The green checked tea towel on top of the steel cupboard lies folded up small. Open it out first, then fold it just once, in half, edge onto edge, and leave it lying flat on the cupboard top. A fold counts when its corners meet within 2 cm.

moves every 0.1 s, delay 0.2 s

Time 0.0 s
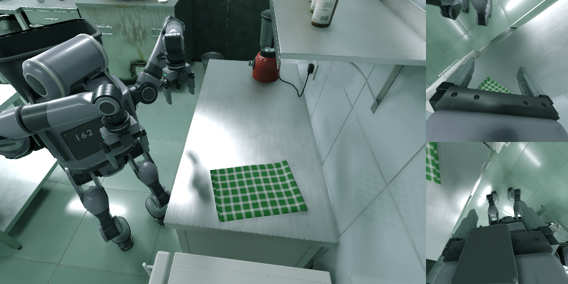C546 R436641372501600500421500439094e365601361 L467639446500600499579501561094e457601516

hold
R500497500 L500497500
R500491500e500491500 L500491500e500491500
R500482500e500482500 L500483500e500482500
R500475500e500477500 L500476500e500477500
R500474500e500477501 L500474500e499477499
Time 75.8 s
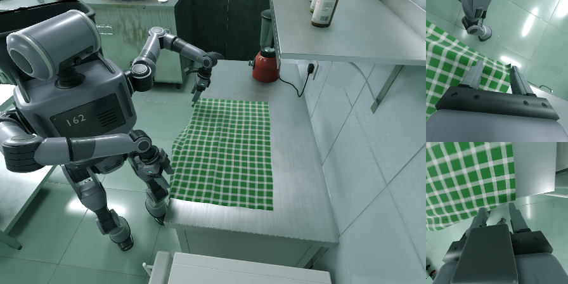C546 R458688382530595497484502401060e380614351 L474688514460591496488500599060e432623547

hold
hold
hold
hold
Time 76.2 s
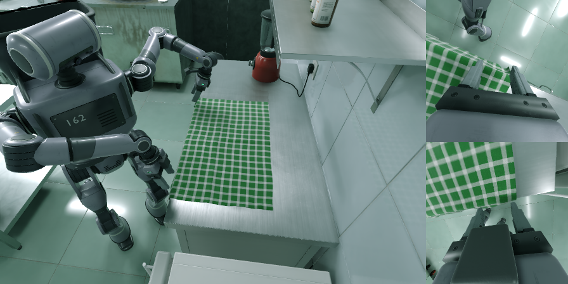C546 R458688382530595497484502401060e380614351 L474688514460591496488500599060e432623547

hold
hold
hold
hold
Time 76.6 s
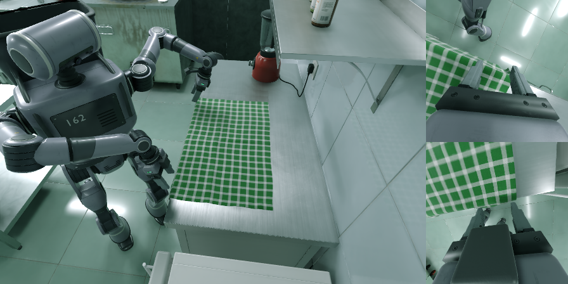C546 R458688382530595497484502401060e380614351 L474688514460591496488500599060e432623547

hold
hold
hold
hold
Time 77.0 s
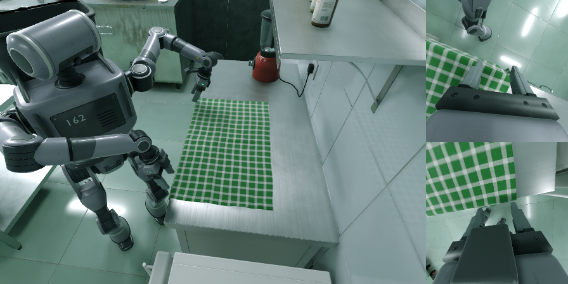C546 R458688382530595497484502401060e380614351 L474688514460591496488500599060e432623547

hold
hold
hold
hold
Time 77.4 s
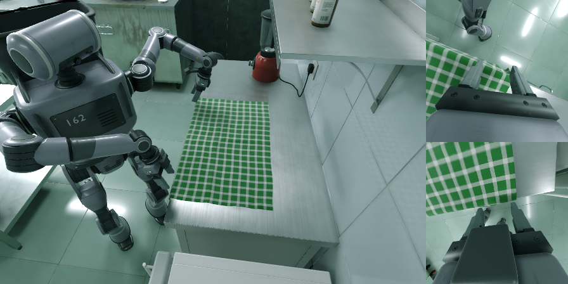C546 R458688382530595497484502401060e380614351 L474688514460591496488500599060e432623547

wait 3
L504496497
L508491492e510503499
L515487485
L522486478500500500520e529496494
L532489468500500497500
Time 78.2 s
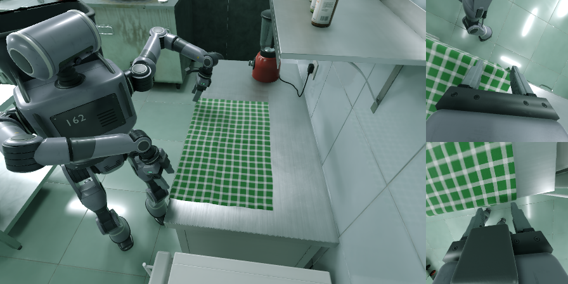C546 R458688382530595497484502401060e380614351 L476685512460591496488500599060e436624546

L540493461500500493500
L543496458501500488500
L543497458501500484500
L544498458501500482500
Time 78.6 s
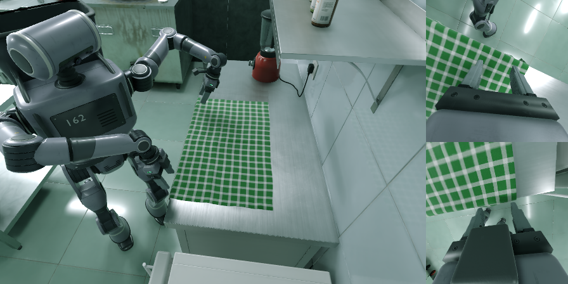C546 R458688382530595497484502401060e380614351 L490681498466594496488500599074e452624542

L544499458501500481500e533509483
L544499458501500481500e533510480
L544499457501500481500e534511477
L543501457501501483500
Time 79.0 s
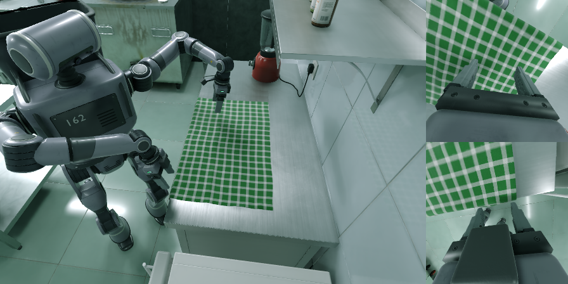C546 R458688382530595497484502401060e380614351 L508680480490599498488501599080e467627534

L543502456501501485500
L541506457502501487500
L541510456502502487500
L540515457502502488500
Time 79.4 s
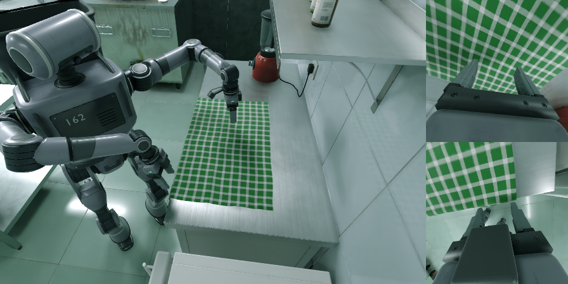C546 R458688382530595497484502401060e380614351 L526681462512599500489502599080e481631521

L538520460502502490500
L532523467502501493500
L524525476501501496500
L514522486
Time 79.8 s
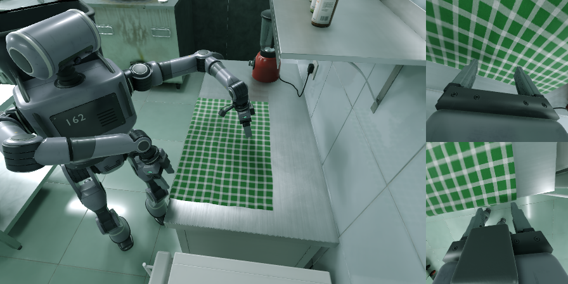C546 R458688382530595497484502401060e380614351 L542688444527596502492500600080e492637504

L508517494
L503509499
L501503500
hold
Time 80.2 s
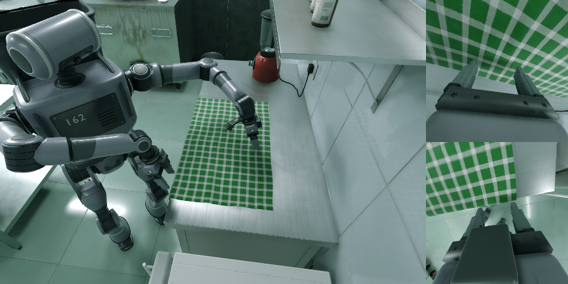C546 R458688382530595497484502401060e380614351 L547696439529596502492500600080e494640499

hold
L500502500
L500505501500500499500
L499507501
L499505500
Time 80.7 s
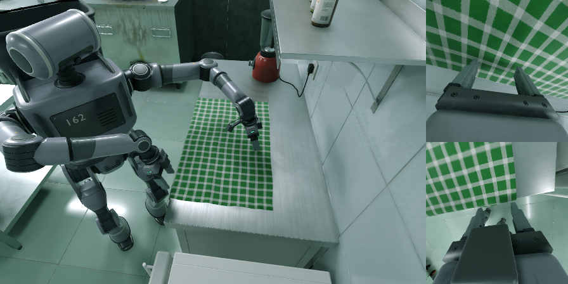C546 R458688382530595497484502401060e380614351 L547697439529596502492500600080e493640499

L500503500
L500503500
L500503500
L500503500
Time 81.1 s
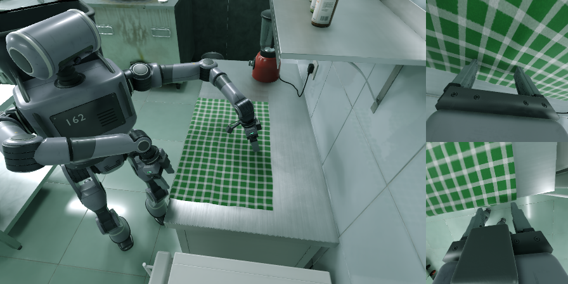C546 R458688382530595497484502401060e380614351 L547698439530595502492500600080e493641499

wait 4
L501503500
L503503500
L508503500
L514502500
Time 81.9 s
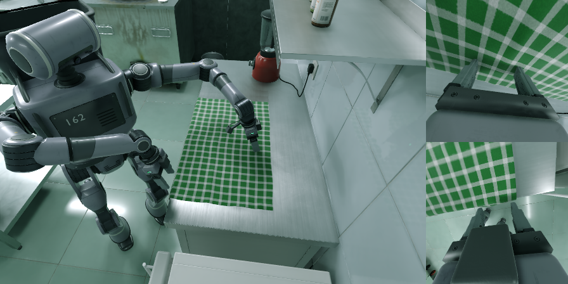C546 R457688382530595497484502401060e380614351 L548698439530595502492500600080e493641499

L519502500
L522502500
L523502500501500499500
L524502500
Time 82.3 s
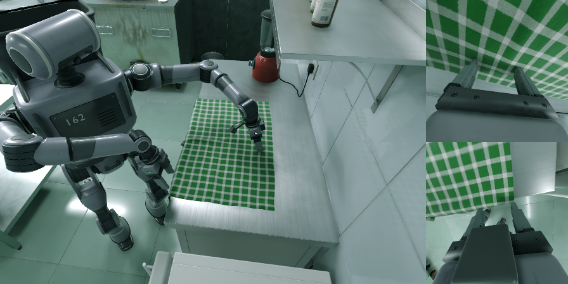C546 R457688382530595497484502401060e380614351 L553699439529596502492500600080e495642495

L525502500
L525502500
L523502500
L521502500
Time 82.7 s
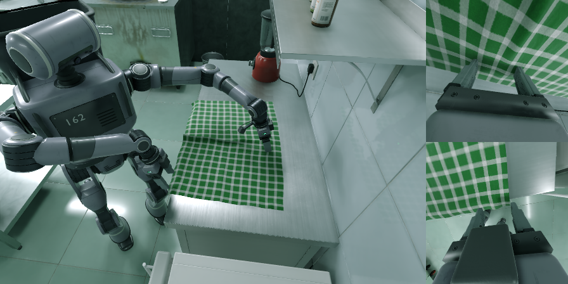C546 R457688382530595497484502401060e380614351 L563699438530595502492500600080e496643488

L517502500
L512502500
L507502501
hold
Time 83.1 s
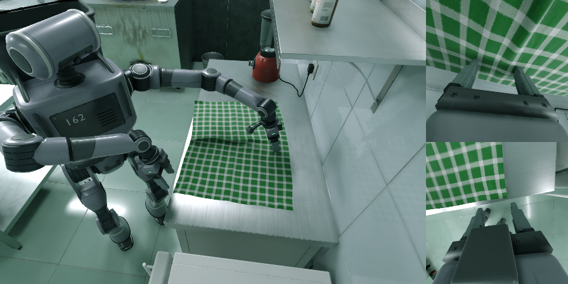C546 R458688382530595497484502401060e380614351 L570699438530596502492501600080e497643482

hold
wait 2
L502502501501500499500
L504502502501500498500
L508502505501501496500
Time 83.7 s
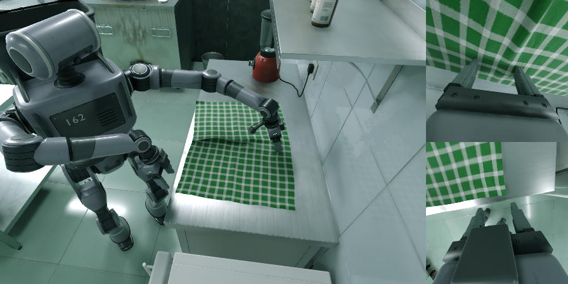C546 R458688382530595497484502401060e380614351 L571699438530595502492500600080e497643481

L512502508501501494500
L515502510501501492500
L516502510501502491500
L514502509502502493500
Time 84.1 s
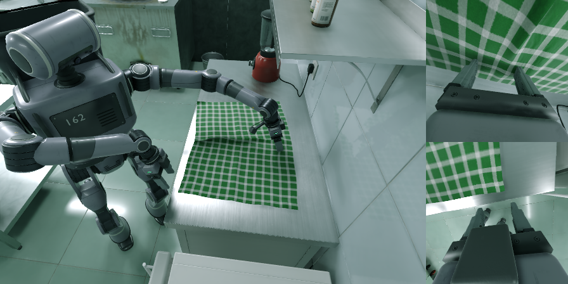C546 R457688382530595497484502401060e380614351 L575699440536593502493501600080e497644483

L510502506501501495500
L506502504501500497500
hold
hold
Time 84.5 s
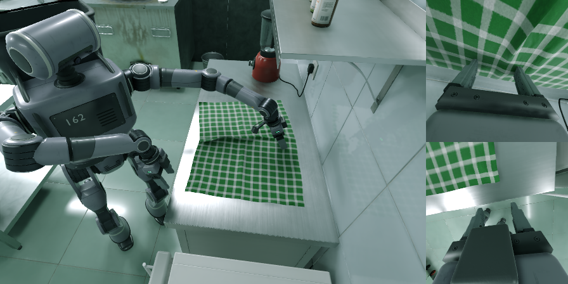C546 R457688382530595497484502401060e380614351 L579698443545589502495501600080e497644485

L501503502501500500500
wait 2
R502500500 L500496503
R503500500500500499500 L498489505
R506498500500500498500 L492478511
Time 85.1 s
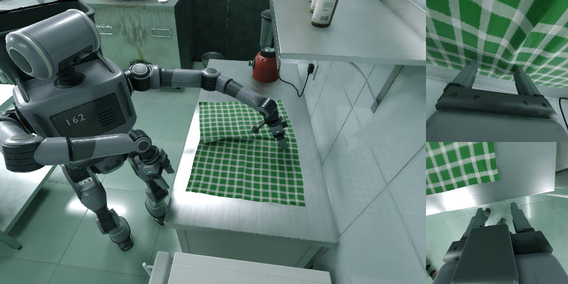C546 R458688382530595497484502401060e380614351 L580698443545589502495500600080e497644485

R509497499499500497500 L483471517500500502500
R512497499499500495500 L471470526499499506500
R513497498499499495487 L461474533499499510466
R513497497499499495500 L454479537499499512500
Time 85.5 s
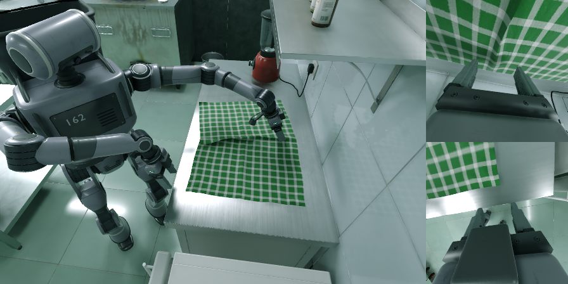C546 R461687382534594496484502401060e381614352 L573687450542591502495500600080e495639496

R513498498499500495500 L451483537499500514500
R513499499499500495500 L450488538499500515500
R513499499499500495500 L450491538499499515500
R512499498499499496500 L449493538499499515500
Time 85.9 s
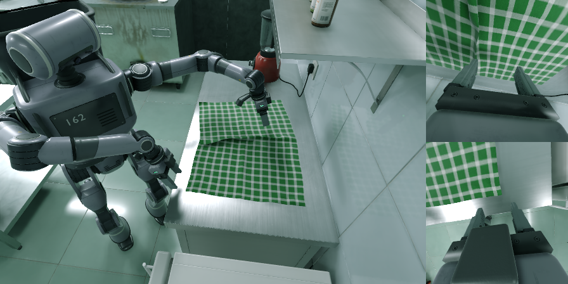C546 R467686381541591495485501401047e382615353 L554679465526597501495501600055e486633514

R511499498499499496500 L448495537499499515500e471490533
R512500498500500495500 L448499538499500515500e469492531
R512501499500500495500 L448503538499500515500e468492528
R512501498499500496500 L448505538499500515500e466491526
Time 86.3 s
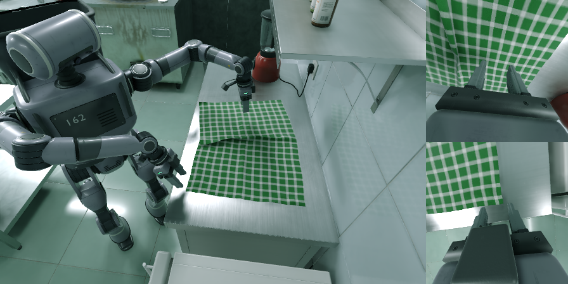C546 R472686380546589495486501401047e383616354 L533677481507600500494501600046e474629528

R511501498499499496500 L448507537498500515500e464492524
R511502499499499496500 L448509537498500515500e462492522
R511502498499500496500 L448510537499500514500e462493519
R510503499499500496500 L449512536499500512500e460494517
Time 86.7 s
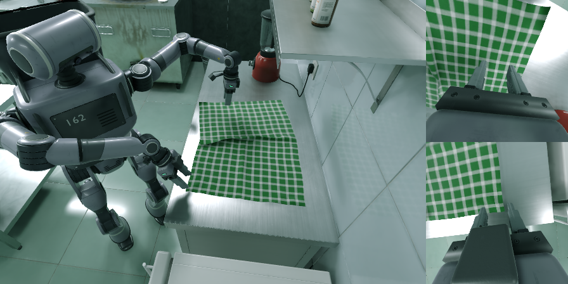C546 R477687379551586494487501401047e385618355 L512680496487599497494502600046e459625539

R510503499499500496500 L451514533499500509500e458495515
R509503499499500497500 L456516529499500506500
R508503499500500497500 L464517523
R505503499 L476514515
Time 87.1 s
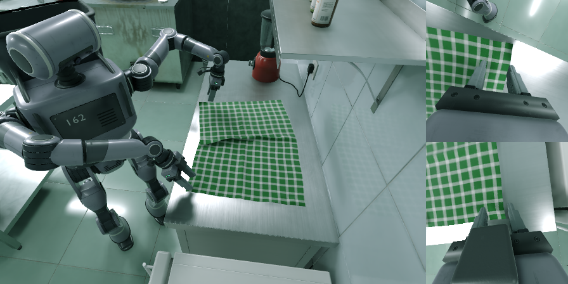C546 R481688379556583493487500401047e386620357 L492686510474597496494502600046e442623545

R503502499500500499500 L485510509
L493506505
hold
hold
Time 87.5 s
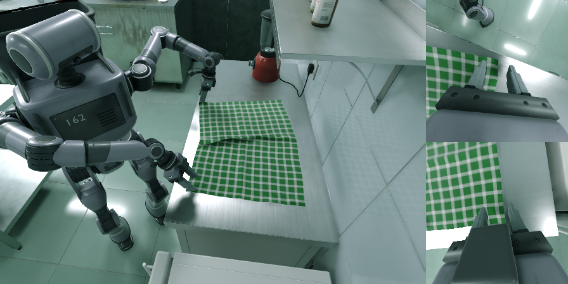C546 R482689378557582493487500401047e387621357 L484690515474596496494502600046e434623546

hold
R500503500500500499500 L501501500500500499482
R500507501500499498500 L503504499500500497500
R500512500501499498500 L504506498500500496500
R501514500 L504508498500499496500
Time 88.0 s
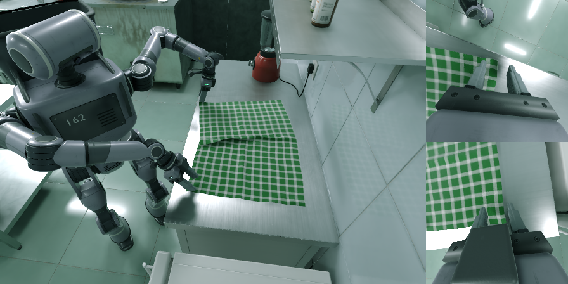C546 R482689378558581493487501401047e387621357 L484691515475597497494502600046e434623546

R500516500501500499500 L503510499
R500516501 L501512499499500499500
R500515500 L500512500
R500513500 L500511500
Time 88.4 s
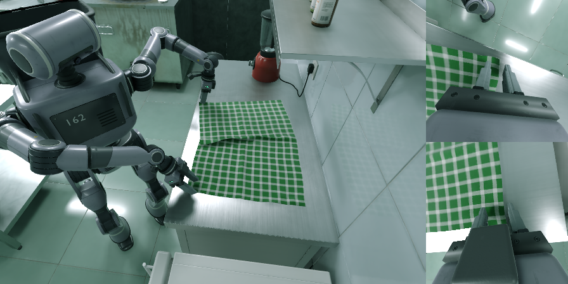C546 R483696378560580494488502401047e387625357 L486695515479598496493502600028e434624547

R500512500 L501509500
R500509500 L502506499
R500507500
R500506500 L501502500
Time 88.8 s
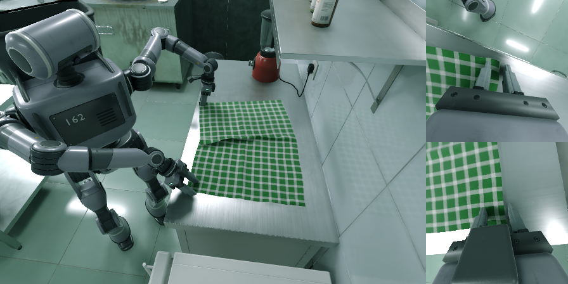C546 R483697378561579494488502401047e387626357 L486699515479598496494503600028e435624547

R500504500
hold
hold
R500503500
hold
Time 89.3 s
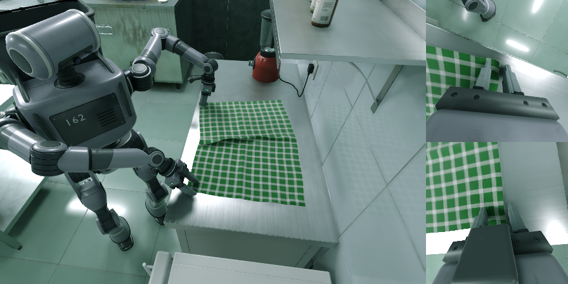C546 R483697378560580495488502401047e387626357 L486699515479598496494503600028e435625547

hold
R500503500500500501460 L500502500501500500472
R500503500500500501460
R500503500500500500460
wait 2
R500503500499500501490
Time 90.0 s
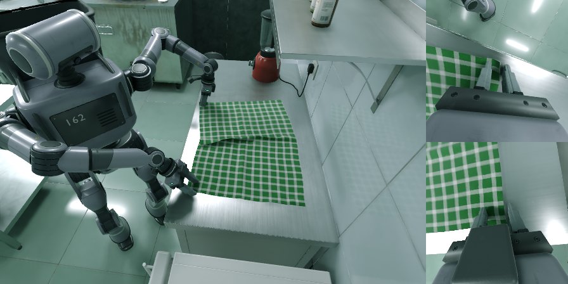C546 R483697378561579495488502401037e387626357 L486699515480598496494503600002e435624547

R500504500499500501495
hold
hold
hold
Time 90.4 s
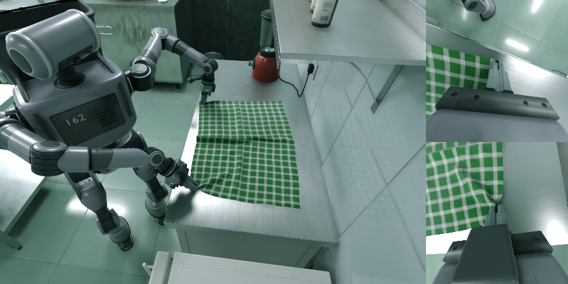C546 R483697378561579494488502401012e387626357 L486699515480598496494502600002e435624547

R499504499
hold
hold
R500504499
hold
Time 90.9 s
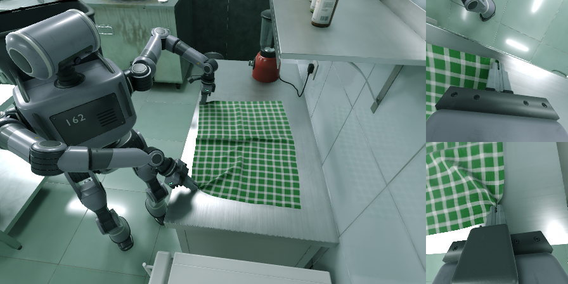C546 R483697379561579495488502401003e387626357 L486699515480598496494502600002e435624547

R500503499 L504502501
R500502500e500505499 L511501502500499500500
R500499500e499506497 L522498504501499498500
R499495500500499501500e498502496 L534494506501499497500
R499489500e497497496 L544488508502499496500
R499483499499498500500e497493496 L549483509502498495500
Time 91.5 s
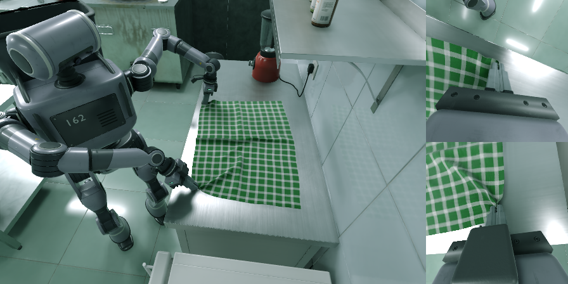C546 R483696379560580494488502401003e387627356 L492698516481598497493502600002e440625546

R498476500 L550477509502498493500
R497470500499498500500 L548472508502497492500
R495463501499497500500 L539464507502496491500
R494455500499496499500 L526456505502495489500e501496499
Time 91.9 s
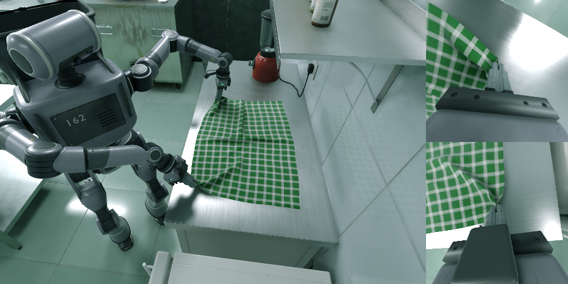C546 R482688379560580495491501400003e385622354 L512690519489599498490501599002e451626542

R491450501499495494500 L513451503502495488500e494496502
R488452501500495487500 L502452501501494490500e488495504
R487453502500496482500 L496452500500494491500e487494504
R486452502500496481500 L494451500500495491500e485493504
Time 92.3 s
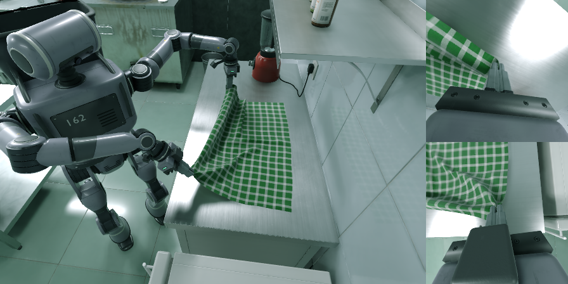C546 R479669379565576498497500400003e377611349 L521671521504600500483501599002e450624542

R485451503500497483500 L493449501501497488500e484494504
R485451502501499487500 L493448500501499485500
R485452502501500490500 L492447500501500482500
R486454502500500492500 L492448500501500481500
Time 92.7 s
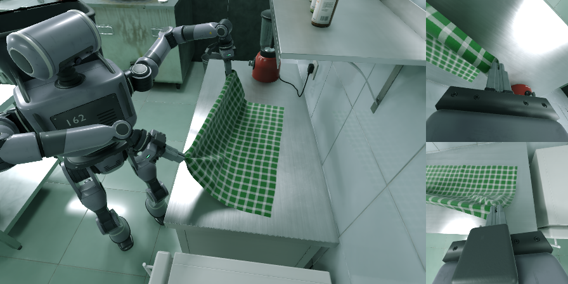C546 R473649380582557501501500400003e365603343 L519650521520598501478503597002e443621544

R487455502500500492500 L492448501501500480500
R487455502500500492500 L492447501501500480500
R487452502500500492500 L491445501501500482500e490497501
R488449502500500492500 L491445501500500484500
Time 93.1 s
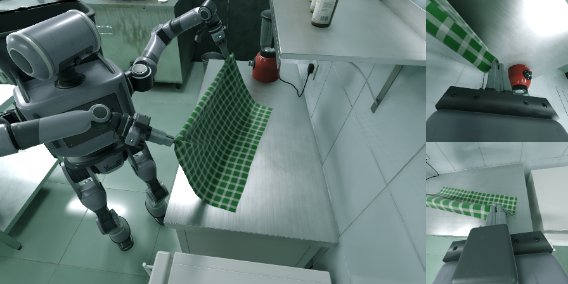C546 R467630381588547501501500400003e356596341 L515628521546589502480508598002e435620546

R490447501500500491500 L491446502500500486500
R490446501500500491500 L491445502501500487500
R491448501500500491500e484485505 L491448501501500488500
R492452501500500491500 L492453501501500490500
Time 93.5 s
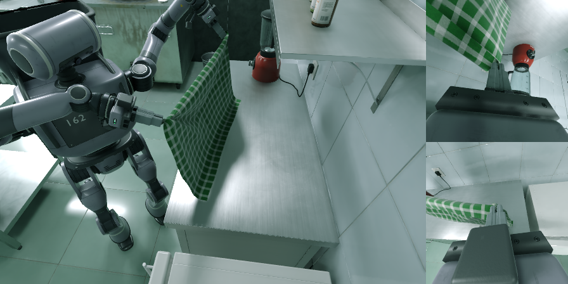C546 R462608382594535501501500400003e349590341 L511605521565576503482512598002e433615545

R495461500500500493500 L494462502500500493500
R497472500500500495500 L496473501500500495500e508491496
R498484500 L498485501e511499498
L500495501
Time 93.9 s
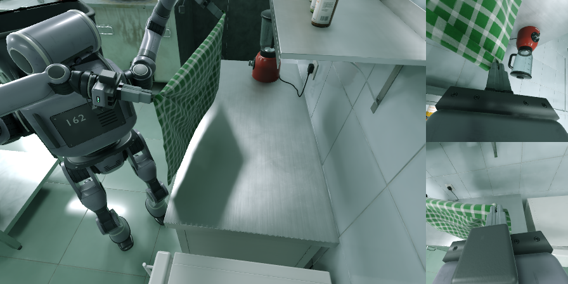C546 R458590382597525501501500400003e344586343 L507587522574568503484514598002e433609543

R500499500500500499500
R500500499
L500500500
hold
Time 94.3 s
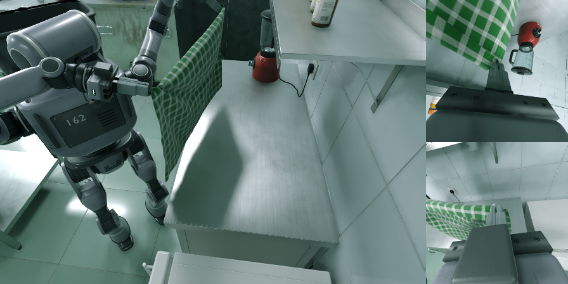C546 R458587383597523501501500400003e344586343 L507584522575567503484514598002e435609543

hold
hold
hold
hold
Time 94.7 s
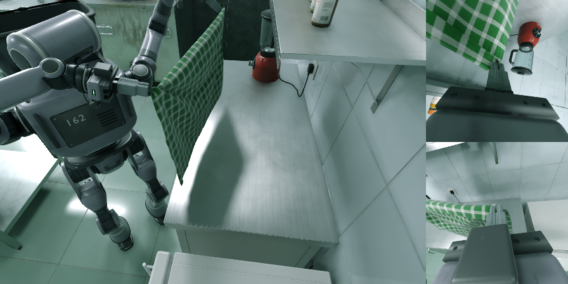C546 R458587382597523501501500400003e344586343 L507584522575567503484514598002e435609543

hold
hold
hold
hold
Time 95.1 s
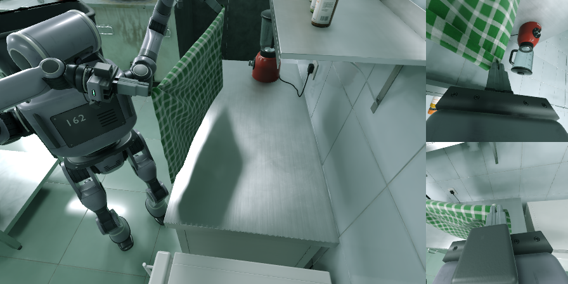C546 R458587382597523501501500400003e344586343 L507584522575567503484514598002e435609543

hold
hold
hold
hold
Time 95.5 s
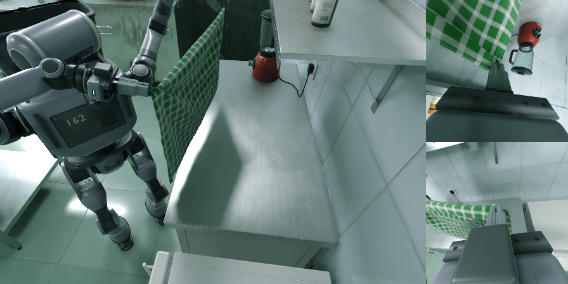C546 R458587382597523501501500400003e344586343 L507584522575567503484514598002e434609543

hold
hold
hold
hold
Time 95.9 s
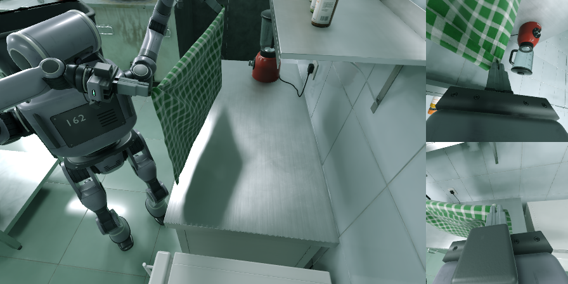C546 R458587382597523501501500400003e344586343 L507584522575567503484514598002e434609543

hold
hold
hold
hold
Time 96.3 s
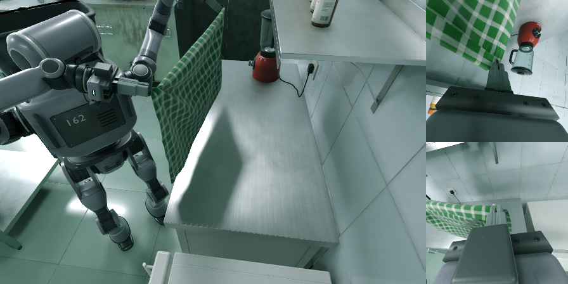C546 R458587382597523501501500400003e344586343 L507584522575567503484514598002e435609543

hold
hold
hold
hold
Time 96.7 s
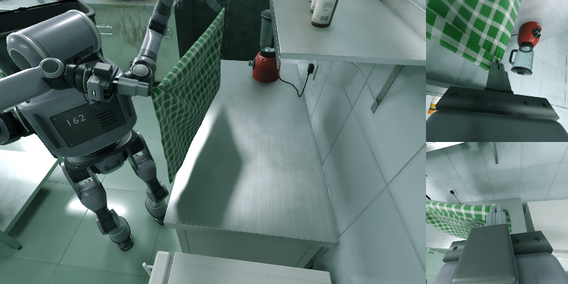C546 R458587382597523501501500400003e344586343 L507584522575567503484514598002e435609543

hold
hold
hold
hold
